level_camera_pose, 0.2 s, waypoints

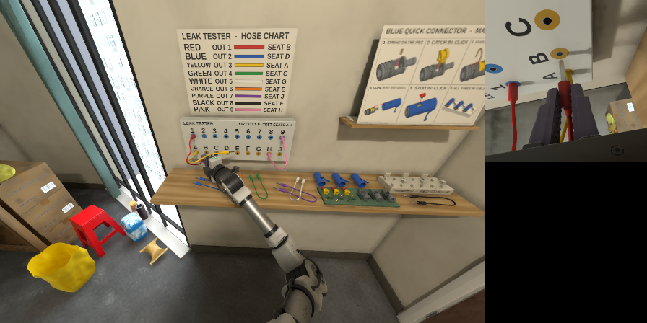R -173 385 623, -62 0 79, 0 100 0, 13. Base. Camera 1365, 0 54 84, 100 0 0
R457596406438500579500600500013 B500500500

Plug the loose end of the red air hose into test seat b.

R457596408437499578500600501000
